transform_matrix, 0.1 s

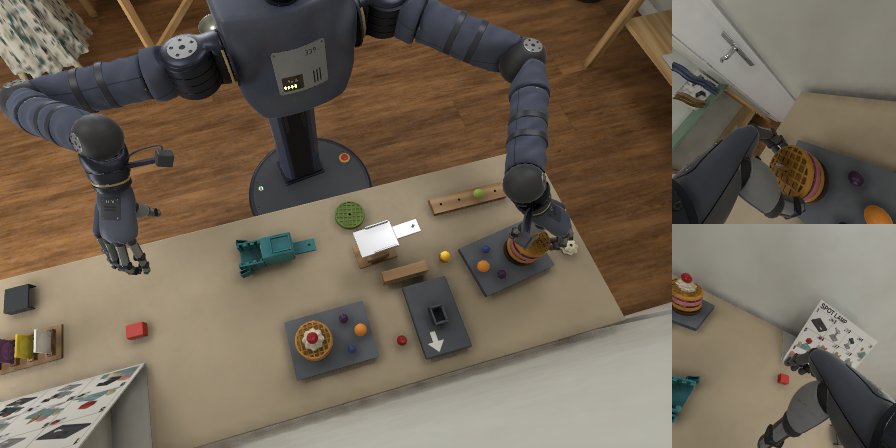R 380 -420 224, 0 0 -100, 91 -42 0, 96, tips 15 -12 123, 21 106 124, 4 106 125, -13 107 122, -28 104 102. L 652 349 98, 0 1 -100, -59 -80 -1, 71, tips 15 -2 124, 24 -88 125, 6 -88 125, -10 -43 56, -22 -42 51. Camera 764 -169 932, -36 13 -92, 38 92 -2
right matrix: 0.425 0.905 -0.003 0.380 0.905 -0.424 0.001 -0.420 0.000 -0.003 -1.000 0.224; gripper: 0.096; thumb: 0.015 -0.012 0.123; index: 0.021 0.106 0.124; middle: 0.004 0.106 0.125; ring: -0.013 0.107 0.122; little: -0.028 0.104 0.102
left matrix: 0.805 -0.594 0.002 0.652 -0.594 -0.805 0.006 0.349 -0.002 -0.006 -1.000 0.098; gripper: 0.071; thumb: 0.015 -0.002 0.124; index: 0.024 -0.088 0.125; middle: 0.006 -0.088 0.125; ring: -0.010 -0.043 0.056; little: -0.022 -0.042 0.051

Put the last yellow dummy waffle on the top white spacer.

right matrix: 0.423 0.906 -0.003 0.380 0.906 -0.423 0.001 -0.420 0.000 -0.003 -1.000 0.224
left matrix: 0.804 -0.594 0.001 0.652 -0.594 -0.804 0.006 0.349 -0.002 -0.005 -1.000 0.097; gripper: 0.074; thumb: 0.015 0.000 0.124; index: 0.024 -0.090 0.125; middle: 0.006 -0.090 0.125; ring: -0.010 -0.041 0.056
